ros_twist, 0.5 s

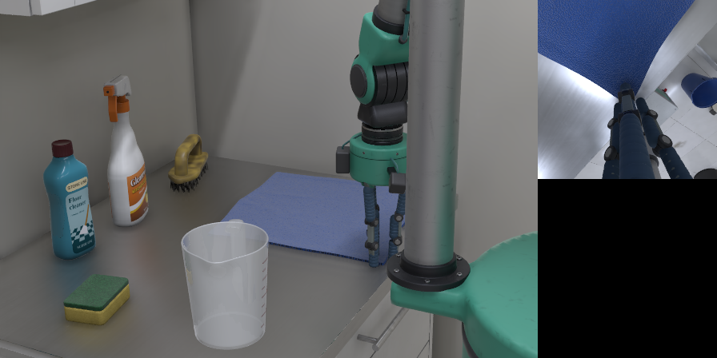R 364 417 17, 0 0 -100, 98 -18 0, 25. Camera -871 -58 668, 82 45 -36, 47 -88 -3

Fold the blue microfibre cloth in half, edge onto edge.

twist: {linear: {x: 0.000, y: 0.000, z: -0.008}, angular: {x: 0.00, y: 0.00, z: 0.00}}
gripper: {position: 0.000}
